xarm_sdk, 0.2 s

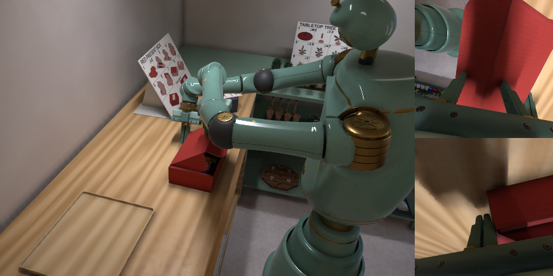R 615 -86 843, -5 50 -87, -100 -5 4, 2. L 469 -21 961, -15 -1 -99, 99 3 -15, 64. Base. Camera 244 927 1597, 22 -80 -56, -95 -30 5
right.set_servo_cartesian([614.5, -86.4, 842.6, 177.6, 30.0, -88.6])
right.set_gripper_position(17)
left.set_servo_cartesian([468.5, -21.5, 961.4, -171.6, 0.3, 91.5])
left.set_gripper_position(498)
base.move(0.0, 0.0, 0.0)

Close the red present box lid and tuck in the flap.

right.set_servo_cartesian([613.5, -86.0, 842.1, 177.5, 30.0, -88.6])
right.set_gripper_position(49)
left.set_servo_cartesian([468.7, -21.5, 961.0, -171.5, 0.3, 91.5])
left.set_gripper_position(499)
base.move(0.0, 0.1, 0.0)
